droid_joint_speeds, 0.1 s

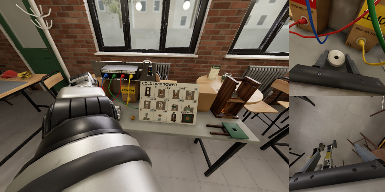R joints -14 120 19 127 115 -76 42, 325 -301 325, 0 0 -100, 0 -100 0, 110. L joints -16 82 -64 82 -26 -64 -7, 177 715 36, 42 84 -35, 90 -43 4, 52. Torso joints 478. Base. Head 60 35. Camera 84 76 588, 41 71 -58, 87 -50 0

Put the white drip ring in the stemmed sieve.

[0.00, 0.00, 0.00, 0.00, 0.00, 0.00, 0.00, 0.00, -0.20, 0.15, -0.12, 0.70, 0.04, -0.64, 0.04, 0.61, 0.000, 0.000, 0.000, 0.00, 0.00, 0.00]
